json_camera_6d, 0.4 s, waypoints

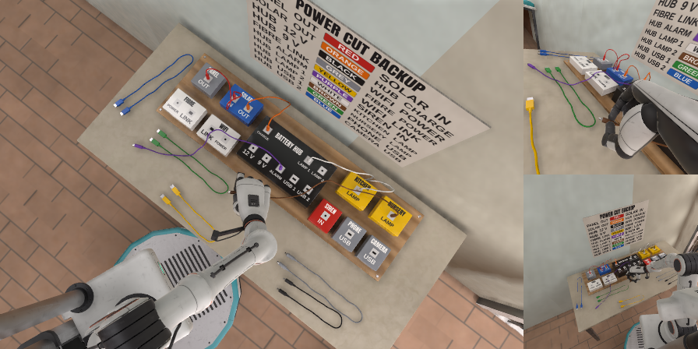R -84 60 1230, -27 -1 96, 12 -99 3, 0, tips 24 53 154, 26 79 157, 9 64 89, -14 61 80, -31 60 72. Base. Camera 1277, 0 -15 -99
{"arm": {"position": [-0.084, 0.060, 1.230], "rotation": [-0.955, -0.118, -0.273, 0.116, -0.993, 0.025], "gripper": 0.000, "thumb": [0.024, 0.053, 0.154], "index": [0.026, 0.079, 0.157], "middle": [0.009, 0.064, 0.089], "ring": [-0.014, 0.061, 0.080], "little": [-0.031, 0.060, 0.072]}, "base": [0.000, 0.000, 0.000]}

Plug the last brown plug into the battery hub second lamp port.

{"arm": {"position": [-0.031, 0.055, 1.092], "rotation": [-0.997, 0.067, 0.037, -0.072, -0.979, -0.189], "gripper": 0.000, "thumb": [0.025, 0.060, 0.151], "index": [0.027, 0.071, 0.153], "middle": [0.009, 0.064, 0.089], "ring": [-0.015, 0.061, 0.079], "little": [-0.030, 0.060, 0.072]}, "base": [0.000, 0.000, 0.000]}
